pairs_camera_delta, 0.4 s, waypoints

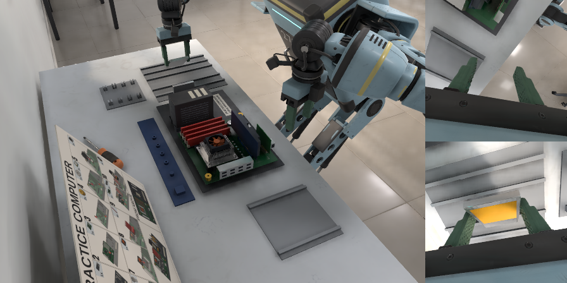R -128 -293 1286, 6 80 60, -92 28 -29, 69. L 213 -57 887, 2 74 67, 72 -47 51, 60. Base. Camera 732, -2 -75 -66

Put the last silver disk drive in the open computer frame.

R: position x=+3 y=+27 z=-56 rotation rx=-25.5 ry=+7.7 rz=-8.0 grip=-11 | L: position x=+0 y=+0 z=+0 rotation rx=+0.0 ry=+0.1 rz=+0.1
